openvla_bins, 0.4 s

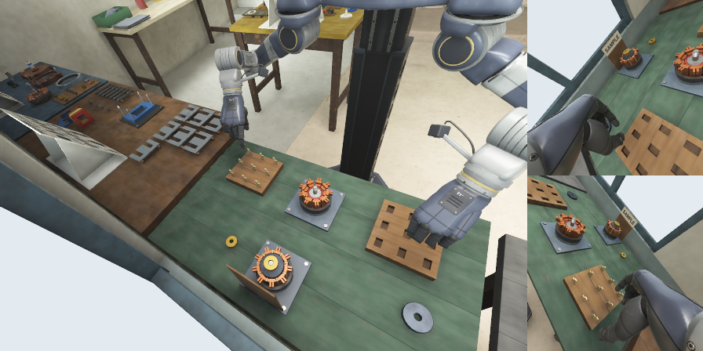R -64 -131 791, 17 62 77, -9 79 -61, 52, tips 15 -1 124, 15 89 125, 6 43 74, -10 40 66, -21 39 59. L 328 116 498, 17 62 77, 83 -51 22, 5, tips 15 -33 124, 16 -61 125, 7 -44 74, -10 -40 66, -22 -39 60. Base. Camera 1441, -17 -62 -77

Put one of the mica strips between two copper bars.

137 163 107 133 150 155 65 128 140 128 128 115 128 128 128 128 128 128 128 128 128 128 128 128 128 128 128 128 12 128 128 128 128 128 128 128 128 128 128 128 128 128 128 128 128 128 128
